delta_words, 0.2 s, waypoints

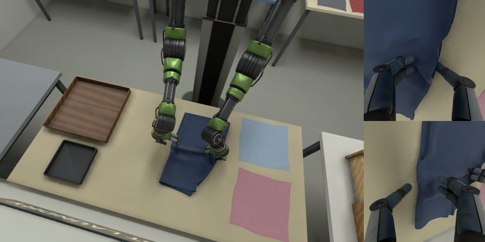R -29 948 369, 37 93 -3, 92 -37 -8, 51, tips 0 -35 145, 12 34 147, -12 34 146. L 205 996 313, -8 100 3, 91 9 -41, 37, tips 0 28 145, 12 -26 146, -12 -26 147. Base. Camera 1016, 3 88 47, 100 -3 0

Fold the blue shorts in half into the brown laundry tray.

R right 0 open 1t500500500i500500500m500500500 L left 3 down 2 away 2 tipaway 0 close 10t500495500i500505500m500506500 B500500500
